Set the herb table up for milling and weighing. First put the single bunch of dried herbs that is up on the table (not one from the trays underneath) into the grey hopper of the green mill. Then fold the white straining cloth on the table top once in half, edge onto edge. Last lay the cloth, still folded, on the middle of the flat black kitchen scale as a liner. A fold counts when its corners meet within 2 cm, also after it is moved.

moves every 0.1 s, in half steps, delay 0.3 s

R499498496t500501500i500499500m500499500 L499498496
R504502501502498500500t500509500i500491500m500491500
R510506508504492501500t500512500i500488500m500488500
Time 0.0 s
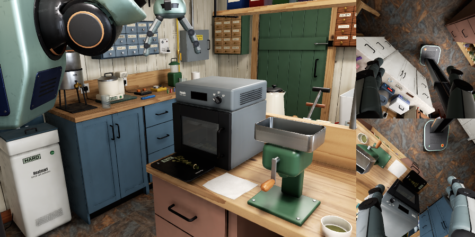C516 R496515463500600500400500500126t500425646i512574647m488574647e525450390 L320515454500600500600500500126t500575645i512426647m488426647e286441383

R518512516504488501500t500511500i500489500m500489500
R525518521506486501500t500508499i500490499m500490499
R521516518506488501500t500507500i500489500m500489500
Rt500506500i500489500m500489500
Rt500506500i500488500m500488500
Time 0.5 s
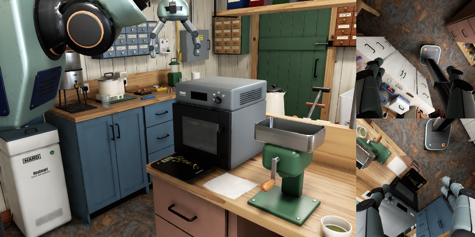C516 R499517466500600502400500494107t500437646i512561647m488561647e528454391 L320515454500600500600500500126t500575645i512426647m488426647e286441383

Rt500507500i500489500m500489500
Rt500508500i500489500m500489500
Rt500508500i500489500m500489500
Rt500509500i500495500m500495500
R501498496t500509500i500495500m500495500
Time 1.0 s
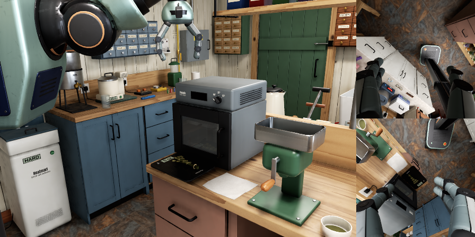C516 R500519468499600505401499490080t500447646i512545647m488545647e531460392 L320515454500600500600500500126t500575645i512426647m488426647e286441383

Rt500509500
Rt500499500i500498500m500498500
Rt500506499i500492499m500492499
Rt500504500i500499500m500499500
Rt500510499i500494499m500494499
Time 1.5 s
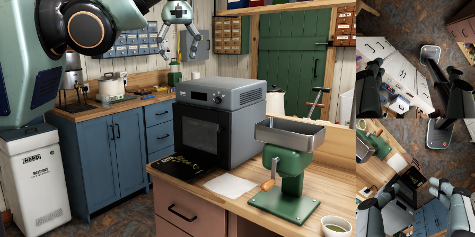C516 R501519468499600505401499490059t500460646i512536647m488536647e531460392 L320515454500600500600500500126t500575645i512426647m488426647e286441383

R500498500500498500500t500502500i500503500m500503500
R502502502502496500500
R507506505502496500500
R510510508504494501500
R513512511504492501500
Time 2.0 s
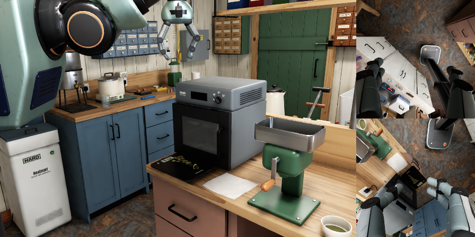C516 R501518468499600505401500489049t500465645i512532646m488532646e531459392 L320515454500600500600500500126t500575645i512426647m488426647e286441383

R516516517506490501500
R519522520506488499500
R521526522506486499500
R522530526508486500500
R523536528510486500500
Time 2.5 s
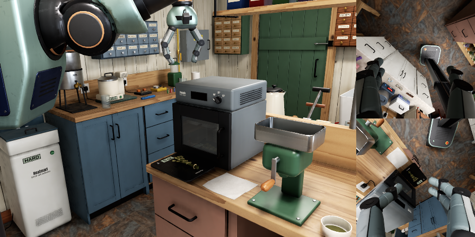C516 R504523472498600509402499481053t500464645i512535646m488535646e535467393 L320515454500600500600500500126t500575645i512426647m488426647e286441383

R525542529510484498500
R525546529508484498500
R523552530508484498500e508572519
R519558528508484498500e503584520
R516564527507486496500e496590519
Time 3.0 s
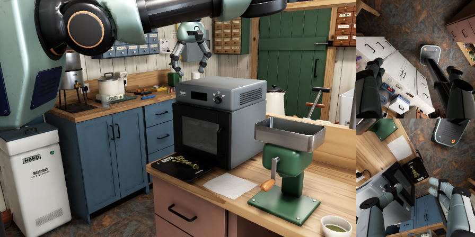C516 R511533481496599516405502467054t500464645i512535646m488535646e540485398 L320515454500600500600500500126t500575645i512426647m488426647e286441383

R514568525505486497500e494592518
R512570524505488497500
R505574521503488497500
R500580518502488498500
R495580515501488496500
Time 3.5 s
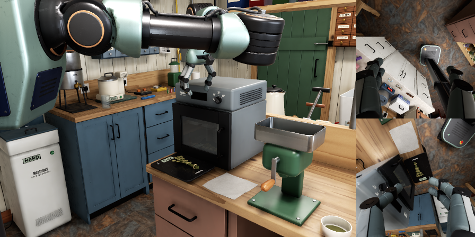C516 R516551489495598520411505454054t500464645i512535646m488535646e540508402 L320515454500600500600500500126t500575645i512426647m488426647e286441383

R491580512501488496500
R483580508499488496500
R480576503497490497500
R476572501495490497500
R473572498495490497500
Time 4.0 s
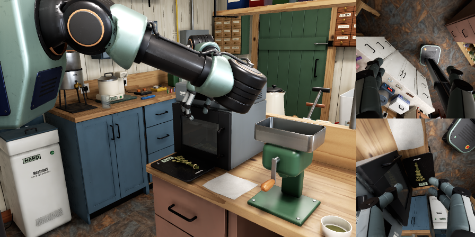C516 R515573495495598521417508444054t500464645i512535646m488535646e532533406 L320515454500600500600500500126t500575645i512426647m488426647e286441383

R470564497496490499500
R470560495496492499500
R468554493496492499500
R470546493496492499500
R473540492496492499500
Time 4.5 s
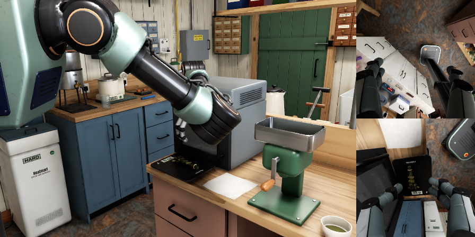C516 R508593495495599516423506436054t500464645i512535646m488535646e519552408 L320515454500600500600500500126t500575645i512426647m488426647e286441383

R476532493496494499500
R480526492496496499500
R484518493498496498500
R491512496
R495504497498498500500
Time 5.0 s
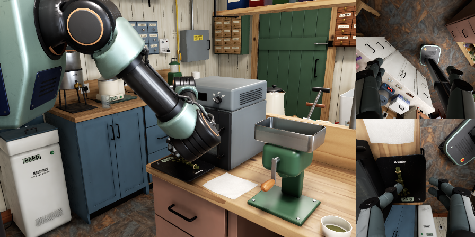C516 R500605493495599511428504431054t500464645i512535646m488535646e508562409 L320515454500600500600500500126t500575645i512426647m488426647e286441383

hold
R500498498500500500500
hold
hold
R510508518
R524520540498500500500
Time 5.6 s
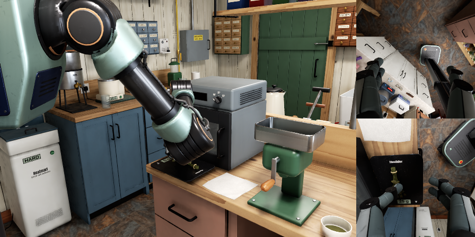C516 R499608493495599510429503430054t500464645i512535646m488535646e505564409 L320515454500600500600500500126t500575645i512426647m488426647e286441383

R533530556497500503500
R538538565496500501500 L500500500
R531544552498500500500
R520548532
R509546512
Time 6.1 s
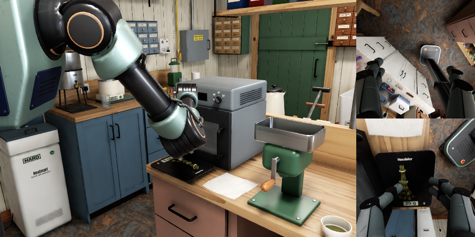C516 R504613502494600508429501429054t500464645i512535646m488535646e501564417 L320515454500600500600500500126t500575645i512426647m488426647e286441383

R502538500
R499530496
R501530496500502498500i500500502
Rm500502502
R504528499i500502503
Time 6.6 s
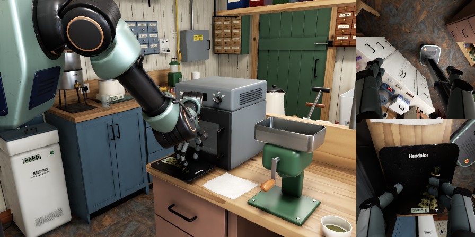C516 R507622509493600507429500429053t500464645i512534645m488534645e496562428 L319515453500600500600500500126t500575645i512426647m488426647e286441383

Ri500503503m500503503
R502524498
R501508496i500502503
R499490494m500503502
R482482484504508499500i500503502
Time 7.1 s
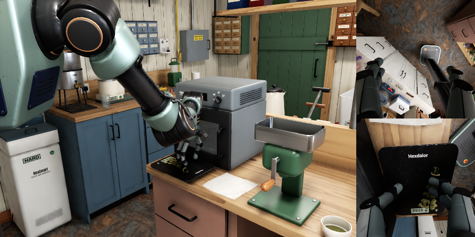C516 R508622509493600505429498429053t500464645i512534645m488534646e496561429 L319515453500600500600500500126t500575645i512426647m488426647e286441384

R465478471506514501500m500501500
R459486466504514501500i500499499m500499499
R467496471504512501500
R480502484502506502500
R493502495500502502500
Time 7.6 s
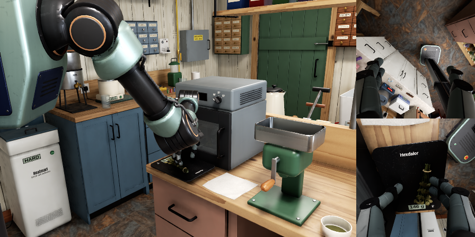C516 R503619506493599508425500434055t500464645i512537648m488536648e497564423 L320515454500600500600500500126t500575645i512426647m488426647e286441383

R500500502
hold
hold
hold
hold
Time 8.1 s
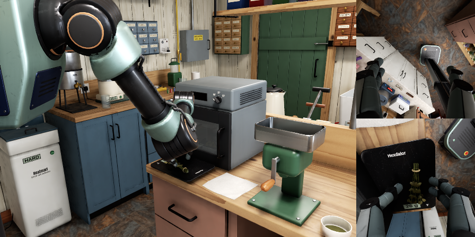C516 R499619503492599510422500438054t500464645i512535647m488535647e496566418 L320515454500600500600500500126t500575645i512426647m488426647e286441383

R501498496
hold
hold
hold
hold
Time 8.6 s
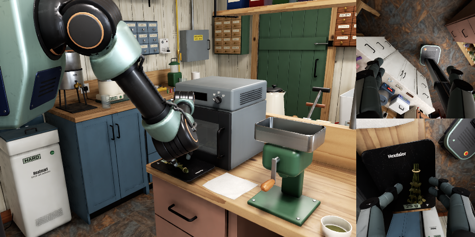C516 R500619503493599510422500438054t500464645i512535647m488535647e497566418 L320515454500600500600500500126t500575645i512426647m488426647e286441383

R498512498498500498500
R498526498496502499500
R498530498496502499500
R498524500498502498500
R498512500
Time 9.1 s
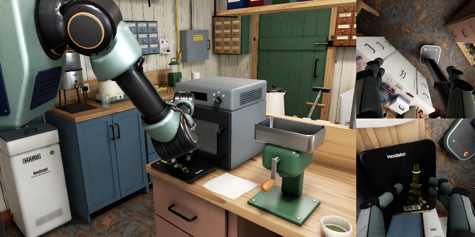C516 R499621503493599508422500438054t500464645i512535647m488535647e496566419 L320515454500600500600500500126t500575645i512426647m488426647e286441383

R500502498
hold
hold
hold
hold
